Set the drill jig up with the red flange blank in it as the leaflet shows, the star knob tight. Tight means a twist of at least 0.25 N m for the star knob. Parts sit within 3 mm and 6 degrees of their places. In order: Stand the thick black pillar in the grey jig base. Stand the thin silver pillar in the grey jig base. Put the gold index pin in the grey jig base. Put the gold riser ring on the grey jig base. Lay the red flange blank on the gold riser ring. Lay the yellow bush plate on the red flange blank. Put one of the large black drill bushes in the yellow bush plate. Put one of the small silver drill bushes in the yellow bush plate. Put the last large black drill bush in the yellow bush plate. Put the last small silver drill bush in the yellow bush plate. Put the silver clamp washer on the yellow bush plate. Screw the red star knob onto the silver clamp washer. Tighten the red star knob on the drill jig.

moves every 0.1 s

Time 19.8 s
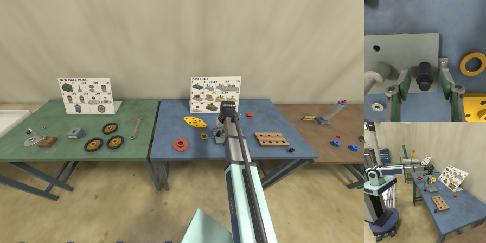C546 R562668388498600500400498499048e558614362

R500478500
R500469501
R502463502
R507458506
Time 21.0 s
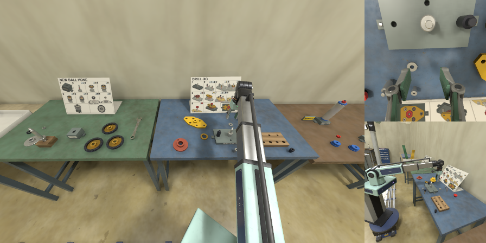C546 R587649408498600499400498498048e578596381

R540502536
R540502535
R541503535
R542503535500501500500
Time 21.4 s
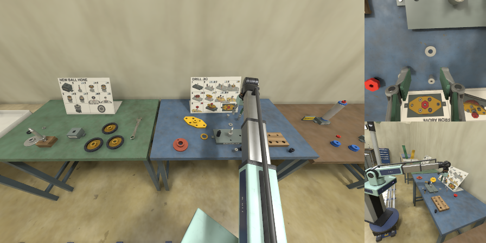C546 R599649419498600500400498499048e591596394

R541506534
R536515530
R529527525
R519537516
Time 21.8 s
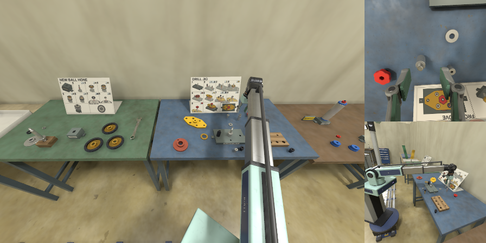C546 R613656431498600499400498499048e603600405

R510541508
R503538502
R500532500
R500522501
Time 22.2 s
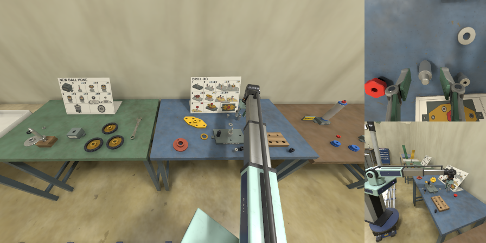C546 R615669432498600499400498499048e605612407

R499514501
R499507501
hold
R500501500
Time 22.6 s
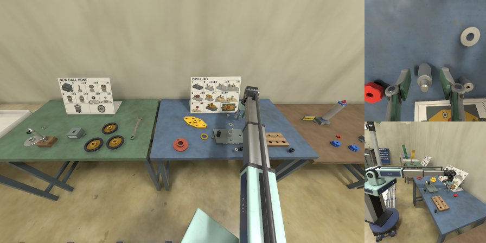C546 R615671432498600500400498499048e605616407

hold
hold
R500500500500500500489
R501500500
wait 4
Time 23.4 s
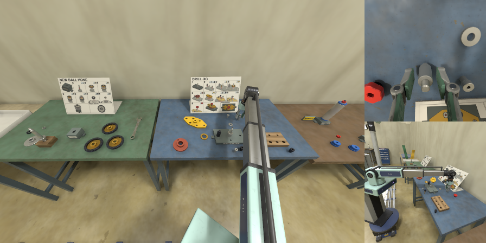C546 R615671432498600500400498499037e605616407

R500500500500500500490
hold
hold
hold
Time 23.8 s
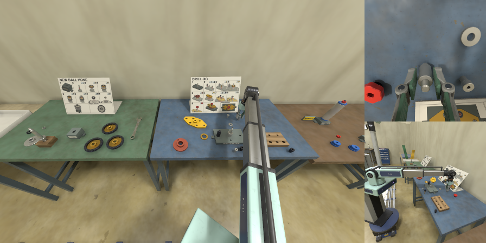C546 R615671432498600500400498499027e605616407

R500500500500500500492
hold
hold
hold
R500500500500500500490
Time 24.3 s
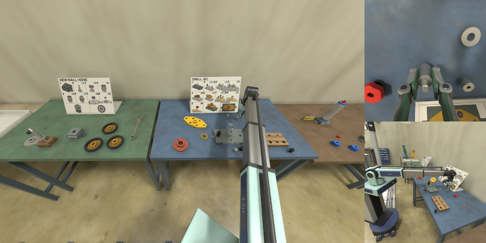C546 R615671432498600500400498499021e605616407

R500500500500500500490
R500500500500500500490
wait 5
R500498500
R500494500
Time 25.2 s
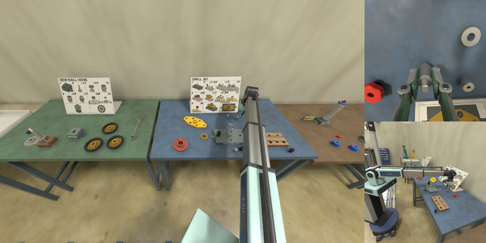C546 R615671432498600499400498499021e605616407

R500486500
R500479499
R499471495
R498467488
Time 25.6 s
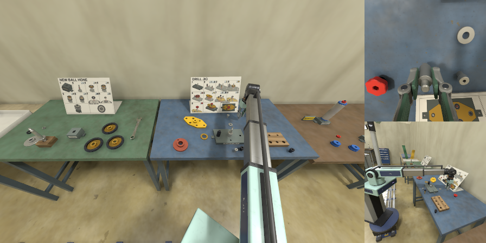C546 R615665432498600500400498499021e605610407

R494473475
R490484463
R487494454
R486499451
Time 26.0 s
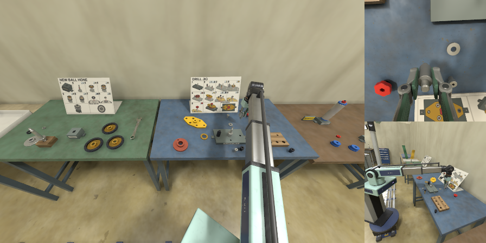C546 R612658421498600500400498499021e602604396

R485500450
R485500451
R486500451
R488501451
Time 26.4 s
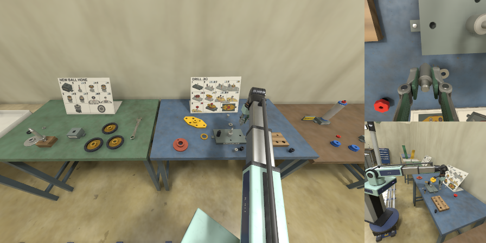C546 R607658403498600500400498499021e597604378

R489503454
R490506460
R493512473
R497517486
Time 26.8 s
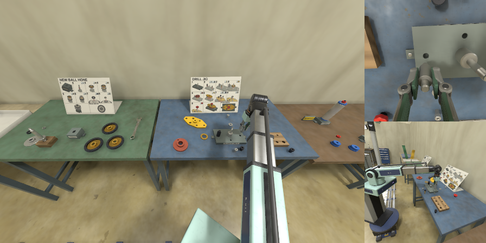C546 R603660389498600500400498499021e593607364

R499517496
R500513500
R500507500
hold
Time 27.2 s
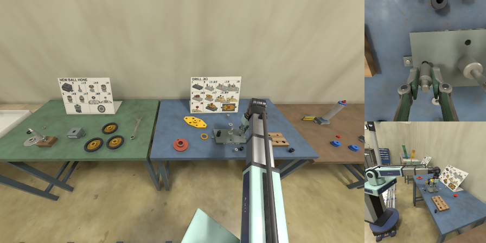C546 R603665388498600499400498499021e593611363

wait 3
R500500500
R500501500
R500503500
R500504500
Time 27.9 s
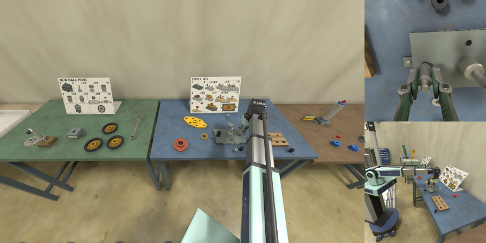C546 R603666388498600499400498499021e593612363

R500504500
R500504500
R500504501
R500504501
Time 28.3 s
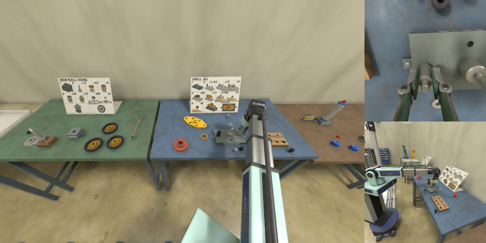C546 R603668388498600499400498499021e593613363

R500505501
R500504500
R500503500
R500502500
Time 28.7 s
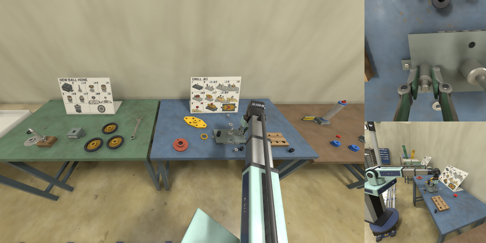C546 R603669388498600499400498499021e593614363

hold
R500502500
hold
R500502500
hold
R500503501
hold
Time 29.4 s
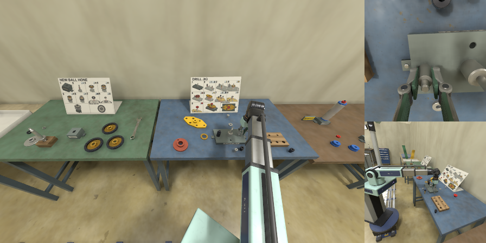C546 R603670388498600499400498499021e593615363

R500500500
hold
hold
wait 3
R500500500500500500515
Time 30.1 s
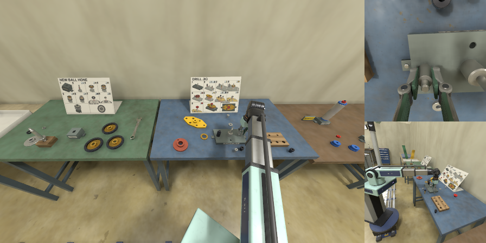C546 R603670388498600500400498499021e593615363

hold
hold
hold
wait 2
R500498500
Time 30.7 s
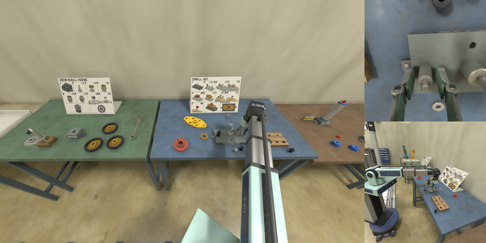C546 R603670388498600500400498499036e593614363

R500494500
R500487500
R500480500
R500472500500499500500
